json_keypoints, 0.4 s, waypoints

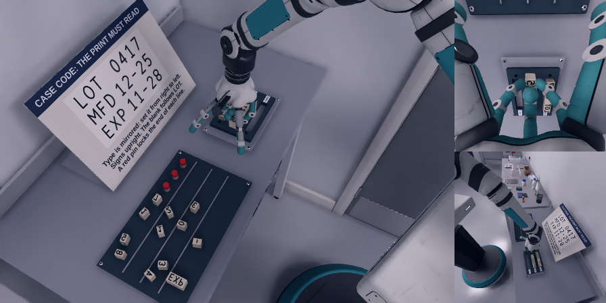R 643 32 70, -3 9 -100, 83 -55 -7, 88, tips 0 -119 127, 112 -36 129, 11 13 147, 13 -17 94, -15 -6 147. Base. Camera 194 454 849, 41 -37 -83, -66 -75 0
{"arm": {"points": [646.5, 21.2, 189.3, 597.7, 61.4, 73.8, 687.8, 1.9, 65.7], "thumb": [0.0, -118.6, 126.9], "index": [111.8, -36.3, 129.3], "middle": [10.6, 13.3, 147.3], "ring": [12.6, -16.7, 93.7], "little": [-14.7, -5.9, 146.6]}, "base": [0.0, 0.0, 0.000]}

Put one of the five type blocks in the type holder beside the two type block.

{"arm": {"points": [660.1, 1.9, 173.3, 617.0, 36.3, 57.0, 695.7, -12.9, 50.5], "thumb": [0.0, -118.7, 126.8], "index": [111.6, -36.7, 129.5], "middle": [5.7, 8.8, 144.8], "ring": [12.6, -16.8, 94.2], "little": [-8.6, -1.9, 143.0]}, "base": [-0.1, -0.1, 0.000]}
